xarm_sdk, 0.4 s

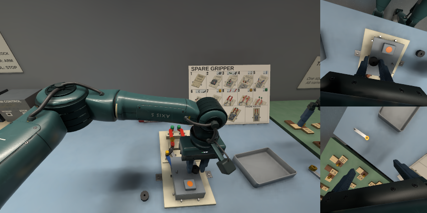R 424 -597 132, 0 0 -100, 57 82 0, 110. L 347 -128 64, -1 0 -100, -2 100 0, 30. Base. Camera 118 -5 446, 84 -5 -54, -6 -100 0
right.set_servo_cartesian([424.5, -597.2, 131.7, 179.9, 0.2, 144.9])
right.set_gripper_position(850)
left.set_servo_cartesian([347.0, -128.5, 63.7, 180.0, -0.6, -178.6])
left.set_gripper_position(232)
base.move(0.0, 0.0, 0.0)

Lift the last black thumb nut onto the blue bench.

right.set_servo_cartesian([424.6, -597.5, 131.8, 179.9, 0.2, 144.9])
left.set_servo_cartesian([346.8, -128.3, 63.5, 180.0, -0.6, -195.6])
